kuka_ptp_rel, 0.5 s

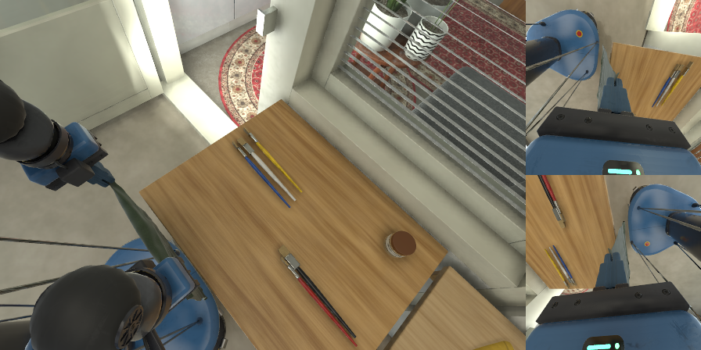R joints -36 -32 143 -6 -102 -56, 238 -128 202, 17 1 -98, -98 0 -17, 2. L joints -36 -32 143 -6 -103 -56, 237 127 203, 17 0 -99, 99 0 17, 2. Torso joints 785. Base. Camera 293 -200 679, 35 27 -90, 76 -65 9

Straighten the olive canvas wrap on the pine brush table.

R: GRIP(4.2)
L: GRIP(2.7)
